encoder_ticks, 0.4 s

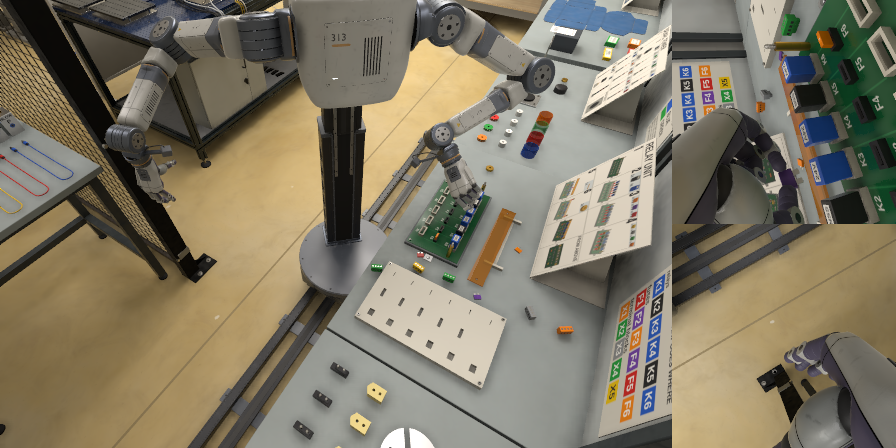R joints 107 134 -129 102 71 -76 -5, 62 -582 101, -66 24 -71, 67 -24 -71, 96, tips 15 -12 123, 21 106 124, 4 106 125, -13 107 122, -28 104 102. L joints 5 64 -70 134 -29 -88 48, 317 325 94, 19 68 -70, -95 31 4, 7, tips 18 -31 107, 18 -60 108, 7 -45 64, -10 -43 57, -22 -41 52. Torso joints 819. Base. Camera 984 -191 910, -62 9 -78, 17 99 -2
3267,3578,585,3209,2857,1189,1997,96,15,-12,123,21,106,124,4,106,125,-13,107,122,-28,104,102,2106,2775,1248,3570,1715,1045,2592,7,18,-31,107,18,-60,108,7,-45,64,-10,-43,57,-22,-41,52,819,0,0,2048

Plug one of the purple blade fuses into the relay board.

3269,3576,582,3207,2856,1190,1997,96,15,-12,123,21,106,124,4,106,125,-13,107,122,-28,104,102,2027,2798,1082,3468,1345,1125,2602,0,18,-37,103,20,-52,104,7,-45,63,-10,-43,56,-22,-42,51,820,0,0,2048
